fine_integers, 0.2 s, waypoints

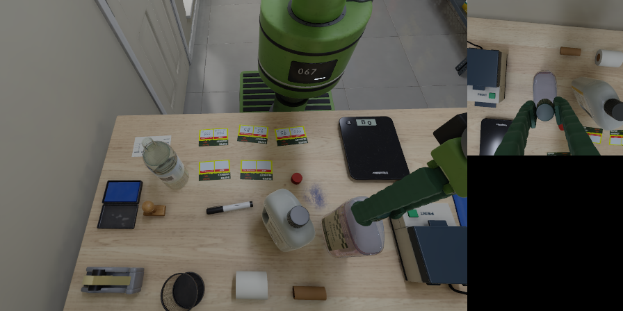R 696 12 263, 0 0 -100, 22 -97 0, 33. Camera 787 -214 681, -43 -6 -90, -2 100 -6
69567,1192,26292,-31193,-3551,-52,3258

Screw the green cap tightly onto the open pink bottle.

69573,1189,26050,-31217,-3444,-4,4679
